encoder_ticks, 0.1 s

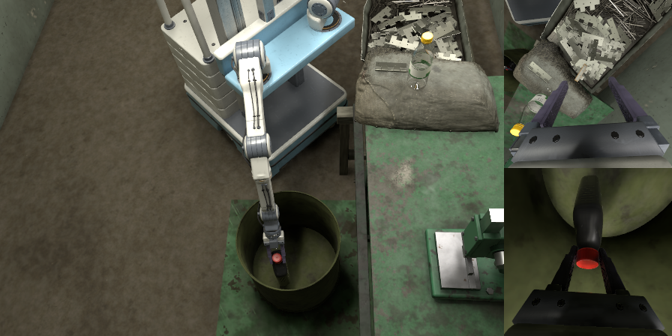R joints 39 106 52 0 -9 0, 724 -539 215, 39 -31 -86, 62 78 0, 41. L joints 26 13 63 0 104 -26, 622 353 985, 0 0 -100, 0 100 0, 80. Torso joints 408. Camera 1280 -760 1995, -47 21 -86, 64 75 -16
2487,3254,2645,2043,1950,2051,41,2347,2194,2762,2048,3235,1750,80,408

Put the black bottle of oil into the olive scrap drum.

2487,3273,2617,2043,1958,2051,34,2346,2194,2762,2048,3235,1750,80,408
